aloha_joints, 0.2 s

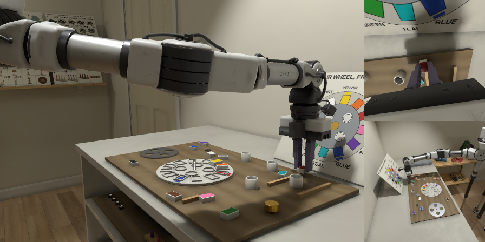R joints 42 79 -85 56 78 -88 4, 885 -157 40, 0 0 -100, 18 -98 0, 18. Torso joints 653. Base. Camera 285 -664 273, 45 88 -15, 89 -46 -3
[0.731, 1.373, -1.484, 0.979, 1.356, -1.530, 0.064, 0.16, 0.653, 0.000, 0.000, 0.000]

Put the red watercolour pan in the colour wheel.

[0.802, 1.400, -1.492, 1.147, 1.381, -1.571, 0.292, 0.00, 0.652, 0.000, 0.000, 0.000]
